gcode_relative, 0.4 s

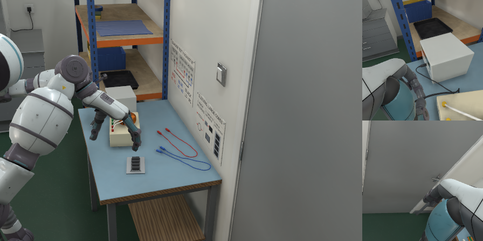R 656 -111 1303, 0 0 -100, 100 0 0, 119, tips 21 -14 152, 30 130 154, 6 130 154. L 221 741 935, 36 7 -93, 56 -81 16, 0, tips 25 -48 133, 29 -65 135, 9 -56 78. Base. Camera 1094 -1122 1974, -19 86 -48, 97 24 4

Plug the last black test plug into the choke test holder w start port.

T2 G91 G1 X-18.3 Y40.0 Z-23.6 A0.9 B0.5 C-0.1 S0.5
